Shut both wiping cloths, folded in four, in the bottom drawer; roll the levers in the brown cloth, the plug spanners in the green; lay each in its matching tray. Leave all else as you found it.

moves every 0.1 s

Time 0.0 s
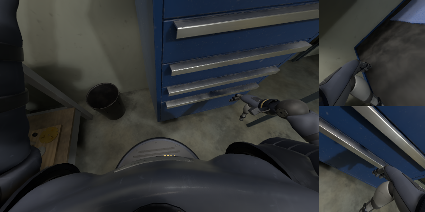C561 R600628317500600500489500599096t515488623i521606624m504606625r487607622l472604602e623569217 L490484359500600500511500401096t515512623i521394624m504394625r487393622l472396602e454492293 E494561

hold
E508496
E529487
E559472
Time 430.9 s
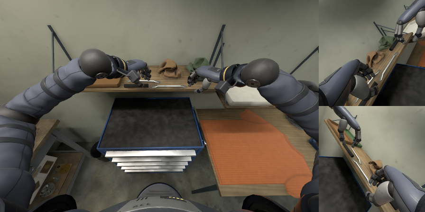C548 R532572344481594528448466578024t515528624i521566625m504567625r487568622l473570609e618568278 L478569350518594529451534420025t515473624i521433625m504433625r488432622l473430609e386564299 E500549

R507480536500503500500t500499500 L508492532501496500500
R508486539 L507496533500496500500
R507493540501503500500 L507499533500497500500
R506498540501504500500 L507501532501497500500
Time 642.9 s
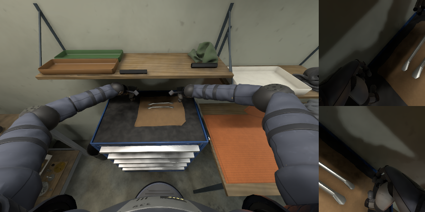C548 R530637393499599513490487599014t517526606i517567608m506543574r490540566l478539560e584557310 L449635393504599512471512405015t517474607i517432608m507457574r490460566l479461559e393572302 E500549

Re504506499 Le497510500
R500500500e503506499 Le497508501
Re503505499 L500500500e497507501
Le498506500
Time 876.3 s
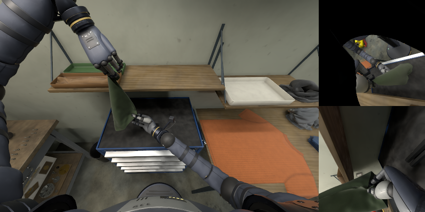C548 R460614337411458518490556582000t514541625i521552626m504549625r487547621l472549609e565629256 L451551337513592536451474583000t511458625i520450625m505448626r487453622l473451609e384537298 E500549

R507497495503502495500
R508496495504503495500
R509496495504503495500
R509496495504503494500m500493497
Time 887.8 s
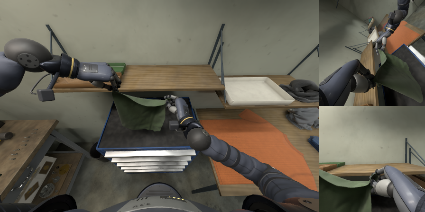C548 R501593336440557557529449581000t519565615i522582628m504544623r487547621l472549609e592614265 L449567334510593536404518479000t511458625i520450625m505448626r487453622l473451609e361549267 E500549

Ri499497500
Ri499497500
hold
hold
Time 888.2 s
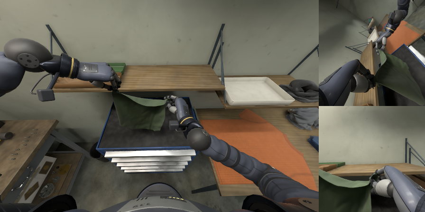C548 R501593336440557557529449581000t519565615i521579628m504544623r487547621l472549609e592614265 L449567334510593536404518479000t511458625i520450625m505448626r487453622l473451609e361549267 E500549

Ri500499499
hold
Ri500499499
Ri500497499
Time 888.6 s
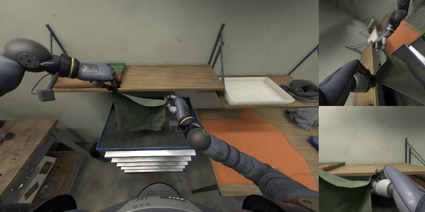C548 R501593336440557557529449581000t519565615i521578627m504544623r487547621l472549609e592614265 L449567334510593536404518479000t511458625i520450625m505448626r487453622l473451609e361549267 E500549

Ri500496499
Ri500496499
Ri500496499
hold
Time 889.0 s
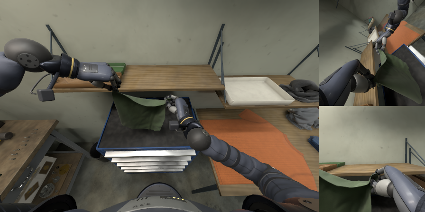C548 R501593336440557557529449581000t519565615i521576626m504544623r487547621l472549609e592614265 L449567334510593536404518479000t511458625i520450625m505448626r487453622l473451609e361549267 E500549

hold
hold
hold
hold
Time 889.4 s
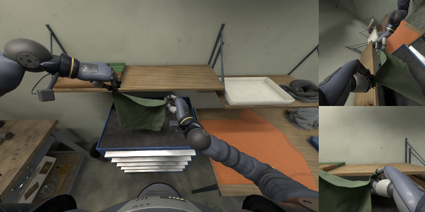C548 R501593336440557557529449581000t519565615i521576626m504544623r487547621l472549609e592614265 L449567334510593536404518479000t511458625i520450625m505448626r487453622l473451609e361549267 E500549

hold
hold
hold
hold
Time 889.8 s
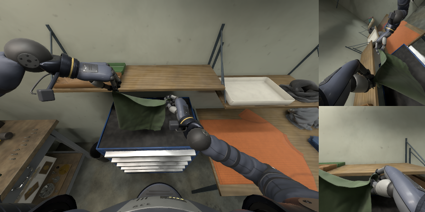C548 R501593336440557557529449581000t519565615i521576626m504544623r487547621l472549609e592614265 L449567334510593536404518479000t511458625i520450625m505448626r487453622l473451609e361549267 E500549

hold
hold
Ri500494500
Ri502492499
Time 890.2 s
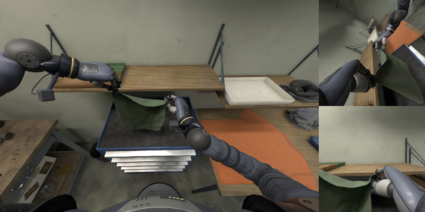C548 R501593336440557557529449581000t519565615i521575626m504544623r487547621l472549609e592614265 L449567334510593536404518479000t511458625i520450625m505448626r487453622l473451609e361549267 E500549

Ri502490499
hold
Ri500490498
hold
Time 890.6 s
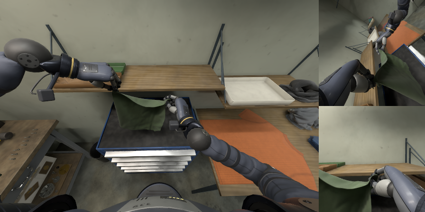C548 R501593336440557557529449581000t519564615i523573626m504543623r487547621l472549609e592614265 L449567334510593536404518479000t511458625i520450625m505448626r487453622l473451609e361549267 E500549

hold
hold
hold
hold
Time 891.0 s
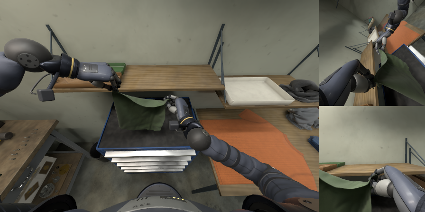C548 R501593336440557557529449581000t519564616i524573626m504543623r487547621l472549609e592614265 L449567334510593536404518479000t511458625i520450625m505448626r487453622l473451609e361549267 E500549

hold
hold
hold
hold
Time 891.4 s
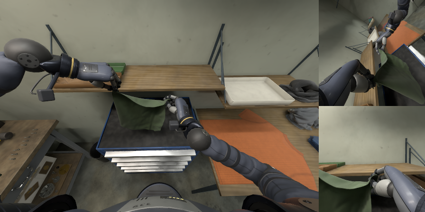C548 R501593336440557557529449581000t519564616i524573626m504543623r487547621l472549609e592614265 L449567334510593536404518479000t511458625i520450625m505448626r487453622l473451609e361549267 E500549

hold
hold
hold
hold
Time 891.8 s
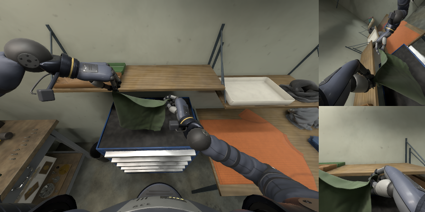C548 R501593336440557557529449581000t519564616i524573626m504543623r487547621l472549609e592614265 L449567334510593536404518479000t511458625i520450625m505448626r487453622l473451609e361549267 E500549

hold
hold
hold
hold
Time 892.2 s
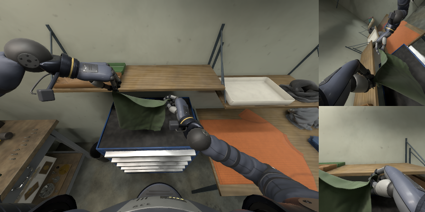C548 R501593336440557557529449581000t519564616i524573626m504543623r487547621l472549609e592614265 L449567334510593536404518479000t511458625i520450625m505448626r487453622l473451609e361549267 E500549

hold
hold
hold
hold
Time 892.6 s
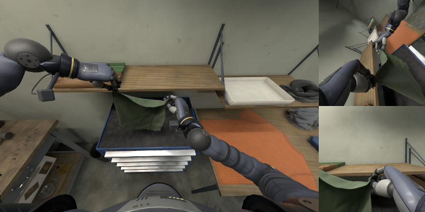C548 R501593336440557557529449581000t519564616i524573626m504543623r487547621l472549609e592614265 L449567334510593536404518479000t511458625i520450625m505448626r487453622l473451609e361549267 E500549

hold
hold
R501500500500500498500 L500502500499497499500
R501501500499499497500 L500504500499495499500
R501501500498498495500 L500506501498493499500
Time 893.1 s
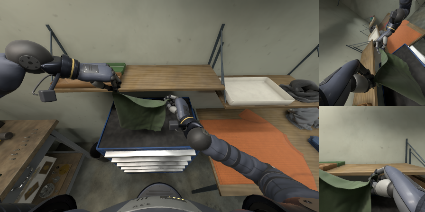C548 R502593336441558556527449581000t519564616i524573626m504543623r487547621l472549609e593614266 L449568334509593536405519476000t511458625i520450625m505448626r487453622l473451609e361549267 E500549

R502501500497498494500 L500507501498492498500
R502501500496498493500i499490498 L500509501498491498500
R502501500496497492500 L500510502498489498500
R502501500496497491500 L500510502497489497500
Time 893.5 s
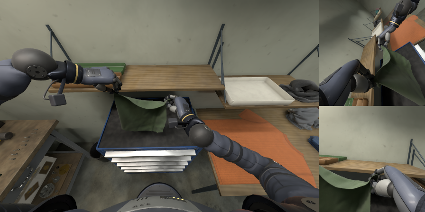C548 R503594336446567551519450585000t519564616i524573626m504543623r487547621l472549609e594610270 L448572335507594534410520462000t511457625i520450625m505448626r487453622l473451609e360549266 E500549

R502501500496497491500 L500509502497489497500
R502501500496497492500 L499509502497489498500
R503501500496497492500e503488513 L499509502498489498500
R503501500496497491500 L500510501498489497500
